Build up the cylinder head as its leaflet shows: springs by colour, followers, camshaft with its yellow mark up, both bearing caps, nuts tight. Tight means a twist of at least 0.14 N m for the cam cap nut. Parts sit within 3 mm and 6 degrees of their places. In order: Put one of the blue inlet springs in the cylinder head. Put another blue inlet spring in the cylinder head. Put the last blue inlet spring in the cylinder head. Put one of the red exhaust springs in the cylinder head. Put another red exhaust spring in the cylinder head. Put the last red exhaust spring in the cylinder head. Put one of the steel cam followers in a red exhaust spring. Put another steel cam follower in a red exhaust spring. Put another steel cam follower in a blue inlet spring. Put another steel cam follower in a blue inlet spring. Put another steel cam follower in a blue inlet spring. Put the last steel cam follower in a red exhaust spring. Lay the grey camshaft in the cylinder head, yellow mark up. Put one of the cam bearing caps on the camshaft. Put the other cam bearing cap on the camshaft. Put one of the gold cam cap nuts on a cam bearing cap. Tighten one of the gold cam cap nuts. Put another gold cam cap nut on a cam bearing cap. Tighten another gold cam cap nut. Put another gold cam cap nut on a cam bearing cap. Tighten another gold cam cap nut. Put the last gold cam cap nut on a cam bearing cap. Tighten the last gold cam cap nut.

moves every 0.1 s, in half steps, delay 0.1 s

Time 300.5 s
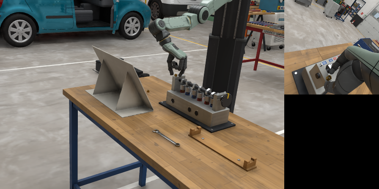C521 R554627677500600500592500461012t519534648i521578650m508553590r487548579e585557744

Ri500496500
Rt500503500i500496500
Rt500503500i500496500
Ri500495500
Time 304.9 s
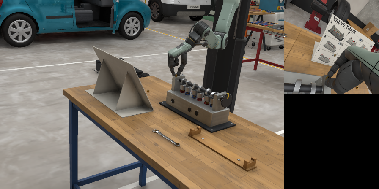C521 R553627679500600499401500486000t519542648i522567650m508554576r487552568e623595759

R501500498501552498500
R501500498500552500500t509531487i506470486
R501500498502548501500
R501500498503544499500
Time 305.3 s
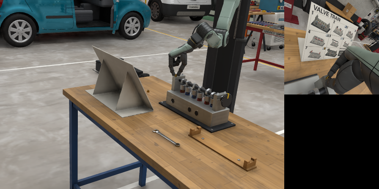C521 R554627679500600499403500525000t519542648i522567650m508554576r487552568e622589750

R499500497501536498500
R499500497501526498500
R499498497501514498500
hold
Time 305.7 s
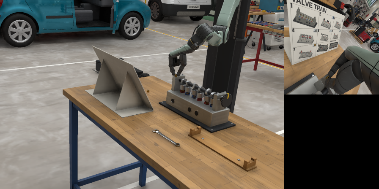C521 R554627679500600499414500550000t520542648i522567650m508554576r487552568e619583743

hold
Rt505519493i503481492
R499500497t501503499i501497499
Rt500499500i500501500
hold
Rt501500500
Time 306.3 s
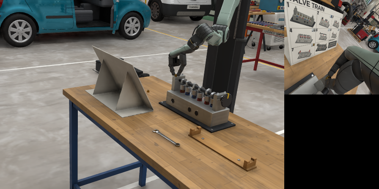C521 R554627679500600499415500552001t519541648i522569651m508554576r487552568e619582743

Rt501500500i500500499
Rt501496500i499503500
Rt501492500i499509500m500499505r500498505
Ri499509500r500497508
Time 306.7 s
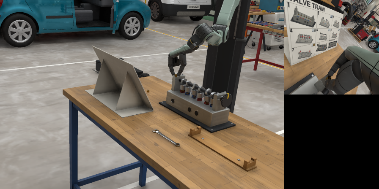C521 R554627679500600500414501552004t520539648i521570650m508554576r487552568e619582743

Rt499497500i499505499m500497506r500497508
Rt499501500m500500507r500499506
Rr500500504
R500500500500496500500m500502504
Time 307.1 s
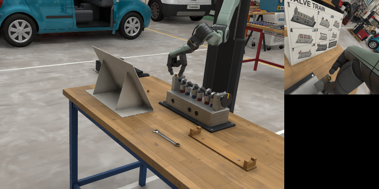C521 R554627679501600500414501552012t519533648i520578650m508551584r487548577e619582743

R500500500500484500500m500500503
R499500502500468500500
R499500502500454500500
R500500500499442502500
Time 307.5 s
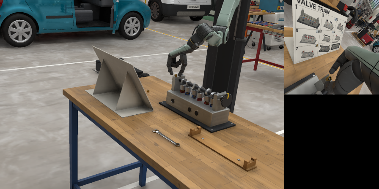C521 R554627679501600500408501540012t519534648i520578649m508552589r487549579e620585746

R500500500499432502500m499501501
R500502500498426499500
R499500502498426499500
R499500502498426499500
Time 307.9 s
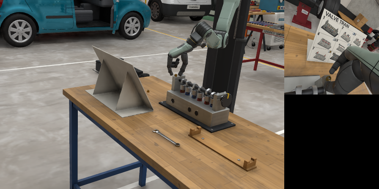C521 R553627679501600500400501492012t519534648i520578649m508552589r487549579e623594757

R498500499498426499500
R498502499498428499500
R500502500498430499500
R500500500498432499500
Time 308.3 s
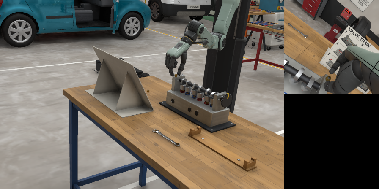C521 R553627678500600501420501440012t519534648i520579649m508553590r487549579e621598766

R500500500498430499500
R499500497499430497500
R499500497499428497500
R501500498499428497500
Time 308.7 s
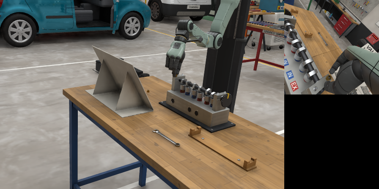C521 R553627678500600501462501408012t519534648i520579649m508553590r487549579e615597768

R501500498499428497500
R500500500501426498500
R500500500501424498500
R502498501501424498500
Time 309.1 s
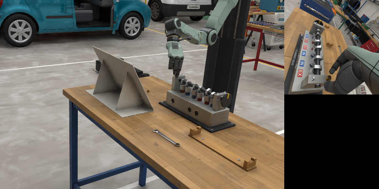C521 R553627678499600501516501401012t519534648i520579649m508553590r487549579e605590764

R500498500501428498500
R500498500501432498500
R502498501501438498500
R502498501501446498500
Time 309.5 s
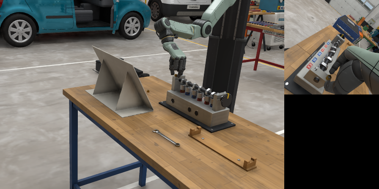C521 R553627677499600500566501425012t519534648i520579649m508553590r487549579e593577755

R502498501501452498500
R500498500500460500500
R500498500500470500500
R502498501502484501500
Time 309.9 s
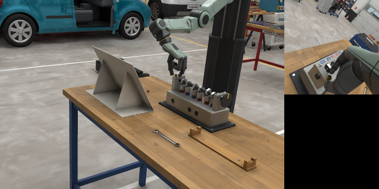C521 R554627677500600500589500454012t519534648i520579649m508553590r487549579e586562746

hold
R500500500500500500500
hold
hold
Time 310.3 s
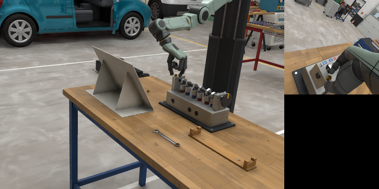C521 R554627677499600500592501461012t519534648i520579649m508553590r487549579e585557744

R501500498t500501500
Rt500504500i500497500
R503500499
Rt500504500
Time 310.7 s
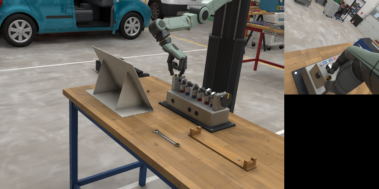C521 R554627677500600500592501461009t519537648i521577650m508553590r487549579e585557744

Rt500503500i500497500
Rt500503500
Rt500503500i500497500
Rt500499500i500497500
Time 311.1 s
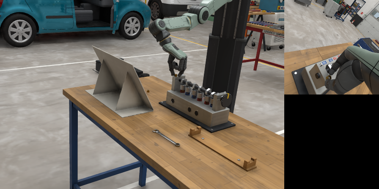C521 R554627677500600500592501460004t520540649i521574650m508553590r487549579e585557744

R500500500500506500500i500497500
R501500498500514500500i500497500
R500500500500522500500i500497500
R500500500500530500500i500497500
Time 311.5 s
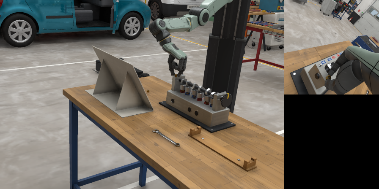C521 R554627677500600500589501454004t519539648i521570650m508553590r487549579e586560745

R500502500500534500500i500500501
R500502500500538500500t501514496i502487495m500500498r500500499
R499500502500540500500t503529489i505473487m500500496r500500496
R499500502500540500500t505539482i507464480
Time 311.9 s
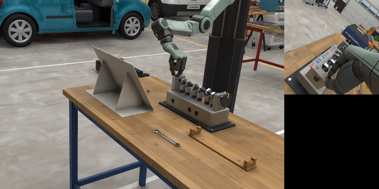C521 R554627677500600501573501432000t519541648i522568650m508553589r487549579e591571751

R499500502500538500500m501500496r500500496
R499498502498538499500t508537483m501500496r500500497
R500498500497540501500m500500496r500500497
R500500500499540502500t511536483m500500496r500501497
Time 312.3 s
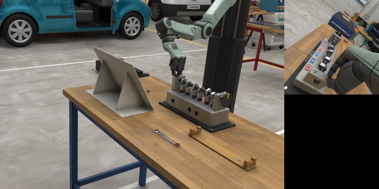C521 R554627677500600500550500413000t515543647i523567649m508553583r487549573e596581758

R500500500500538500500
R500498500500538500500m500500496r500501497
R500498500500538500500
R500500500500538500500t512537483i506466481m500501497r500501497
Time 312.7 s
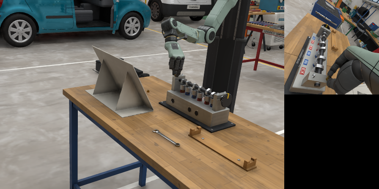C521 R553627677500600500522500402000t515543647i523567649m508553578r487550570e603588763

R500500500500540500500
R500498500499540502500
R499500502501540503500t514537483i506466482m500500499r500501499
R497500501502538501500
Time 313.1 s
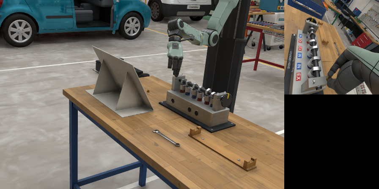C521 R553627677500600500492500400000t514543647i523567649m508554576r487551568e609593766

R500500500500536500500
R502500501500532500500t516537483
R510504501501524498500t510532485i507466481
R512508502502516501500t508522490i505472485
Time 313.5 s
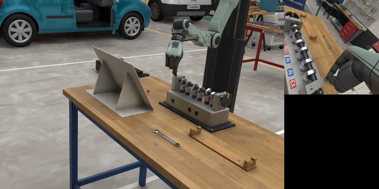C521 R552626677500600500466500406000t515554644i523562648m508554576r487552567e613596767

R513508500502508501500t504490505i498508502m500499514r500497513
Rt506494505
R508508503t507496504
Rt507496503i500502500
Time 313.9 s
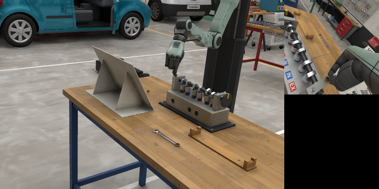C521 R552626677499600500460499408000t513554645i522569650m508553588r487549579e615597768

Rt507500500i501492498m499500500r500500499
Rt507495501i501496499r500500499
Rt506485502i499505500r500499500
Rt506479504i498511501r500500501
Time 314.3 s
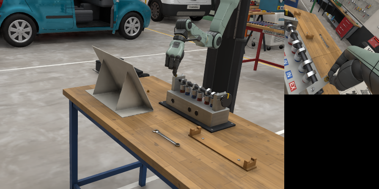C521 R552626677499600500460500408000t513554645i522567649m507553589r487549579e615597768

Rt506478504i498511501
R506510502t506481503
Rt503492501
Rt500499500
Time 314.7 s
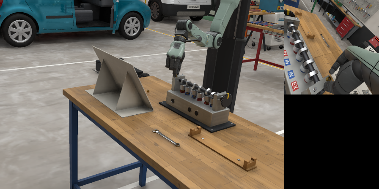C521 R553627677500600500461500408016t520530649i520578650m507553589r487549580e615597768

Rt499503500
hold
hold
hold
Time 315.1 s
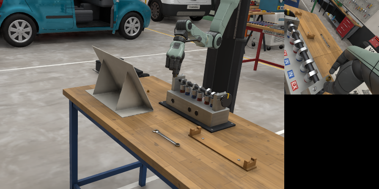C521 R553627678500600500461500408014t520532649i520579650m507553589r487549580e615597768

R500500500500490500500
R500500500500478500500
R499500502500468500500
R499500502500458500500
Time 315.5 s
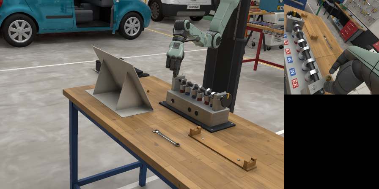C521 R553627678500600500471500404014t520532649i520579650m507553589r487549580e614596768

R500498500500450500500
R500500500501444498500
R500500500501442498500
R500500500501442498500
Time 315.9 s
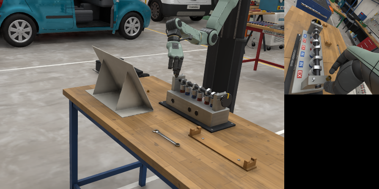C521 R553627678500600501510501401014t520532649i520579650m507553589r487549580e607592765

R502500501500448500500
R502500501500454500500
R502500501501464498500
R502500501501474498500
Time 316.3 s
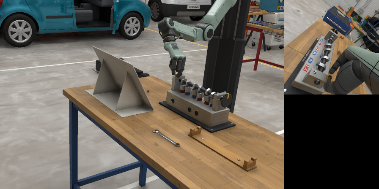C521 R554627677499600501547501412014t520532649i520579650m507553589r487549580e599584760

R499500502500486500500
hold
R502500501
hold
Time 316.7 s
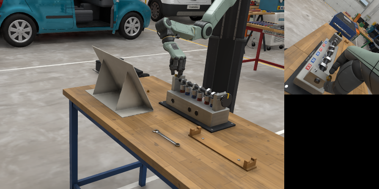C521 R554627678500600501555501416014t520532649i520579650m507553589r487549580e596581758

hold
hold
R498502499t499504500i500497500
R498504499t500506500i501495500
Ri501495500
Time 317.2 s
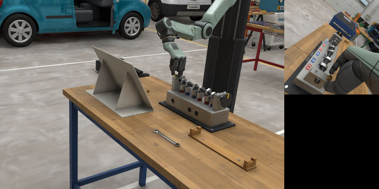C521 R554628677500600501555501416011t520535649i521577650m507553589r487549580e596581758

Rt500505500i501495500
R501500498t499505500i500495500
Rt499505500i500495500
R500500500t500501500i500495500
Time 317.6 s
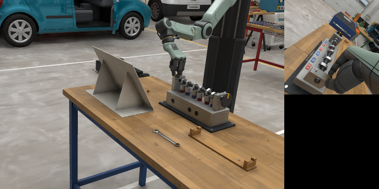C521 R554628677500600501555501416003t520540649i521571650m507553589r487549580e596581758

Rt501508498i501494498r500500499
Rt502520493i503482493m501500497r500500497
Rt503531487i505472487m501500496r500500496
Rt504533486i506470486
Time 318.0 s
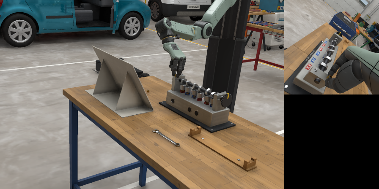C521 R553628677500600501554501416000t520542649i522569650m508553587r487549578e596581758

Ri505469485m500500496r500500497
Rt503532486i505469485m500500496r500500497
Rm500500496r500500497
Rt504536483i506465482m500500496r500501497
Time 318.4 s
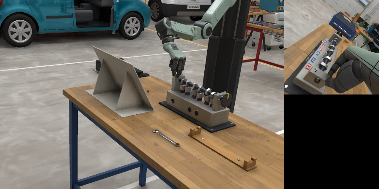C521 R553628677500600500554501416000t520543649i522569650m508553582r487549574e596581758

R500500500500508500500t504539481i507463480m500500496r500501497
R500500500500516500500t505539481i508462479m500500497r500501497
R500498500500518500500m500501497r500501497
R501498498500518500500
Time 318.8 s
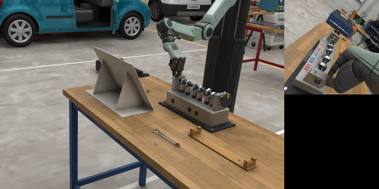C521 R553628678500600500548500412000t519543648i522568650m508553578r487550570e597583759

R501498498500518500500r500501498
R500498500500518500500
R498498499500518500500
R498498499499518502500
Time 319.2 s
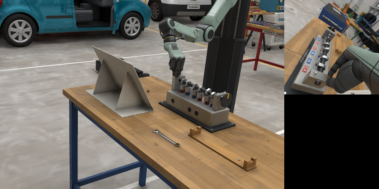C521 R554628678501600500535500406000t517543648i522568650m508554576r487551567e600586761

R498498499499518502500
R496498499500516500500t510539481i508463480r500501500
R496498499500510500500
hold
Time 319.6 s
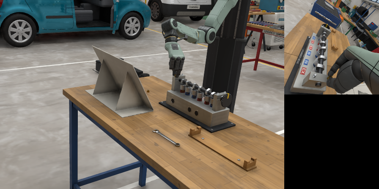C521 R554628678501600500523500403000t515543648i522568650m508554576r487552567e603589763

hold
R496498499501506503500t512540481
R496498499501514503500
R496498499500516500500
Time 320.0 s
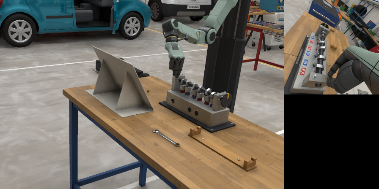C521 R554628678500600500520500402000t515543648i522567650m508554576r487552567e604589764

R496498501500516500500
R496498501501516503500t514540480i507464480
R496500499501516503500
hold
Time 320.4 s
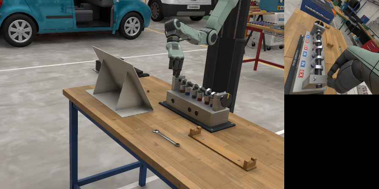C521 R554628678501600500509500400000t514544648i523567650m508554576r487552567e606591765

Rt517540480
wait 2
Rt509521493i502481492
Rt499500500i499500500
Rt500499500i500501500
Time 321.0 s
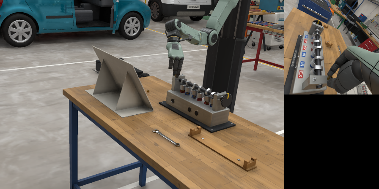C521 R554628678501600500506499400000t513543648i523568650m508554576r487552567e607592766

hold
R496500501502502501500t500500499i500501500
Ri500501500
Rt501495500i500504500m500500501r500500501
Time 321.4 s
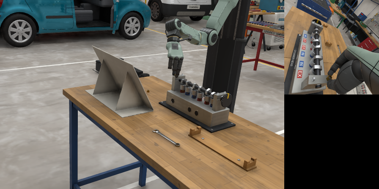C521 R553628677500600500505500400002t513541648i523570650m508554576r487552567e607592765

Rt503492500i498509499m500501504r500498505
Rt505491501i497513499m500500507r500499506
Ri498508500m500500507r500499506
Rt503497501i499502501r500499506
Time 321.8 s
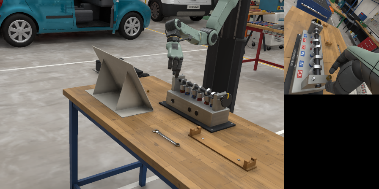C521 R553628678500600501505501400015t517533648i521581649m508554582r487551573e607592765

Rm500500503r500498505
Rt501500500i500498500m499500503r500498504
hold
Rm500500502
Rm500500502
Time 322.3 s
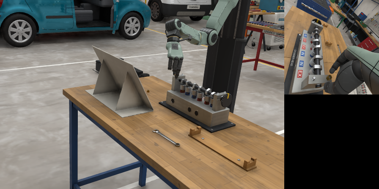C521 R553628678500600501505501400016t519532649i520581650m508554587r487548579e607592765

hold
R500494500t501499500i500501500m500499501
R500484500m500499501
R499470504m500499501
R494462511498502499500
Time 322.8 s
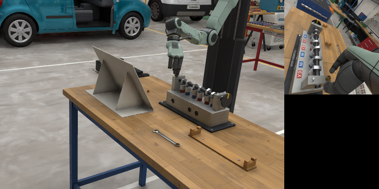C521 R553626678500600501505501400017t520531649i521581650m508553589r487548579e607592765

R479468529498506499500
R463486551500510500500
R453502568500512500500
R451510574500512500500
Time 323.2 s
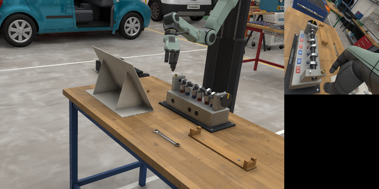C521 R547621686500600500500500400017t520531649i521582650m508552589r487548579e605592768

R449520573500514500500
R450536569502514501500
R455548562502512501500
R458558557500512500500
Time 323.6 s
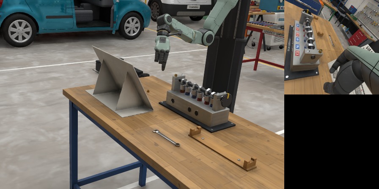C521 R536626702500600499490499401017t520531649i521582650m508552589r487548579e604595776

R462566554500512500500
R463568551502510501500
R464570549501510503500
R464570547499510502500
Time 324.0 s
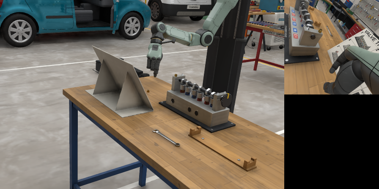C521 R528641713501600500481500402017t520531649i521582650m508552589r487548579e604597783

R471564541500510500500
R477552530501508503500
R484544520501506503500
R491540514
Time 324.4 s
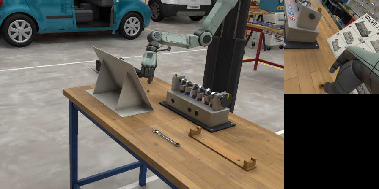C521 R522654722500600500475500403017t520531649i521582650m508552589r487548579e604598786

R495540509
R498540506
R499536504
R499530502
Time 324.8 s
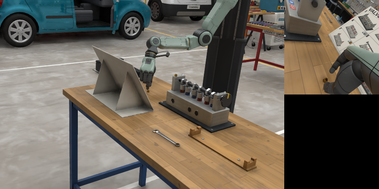C521 R521663723500600500474500403017t520531649i521582650m508552589r487548579e603598787

R500520500
hold
hold
hold
hold
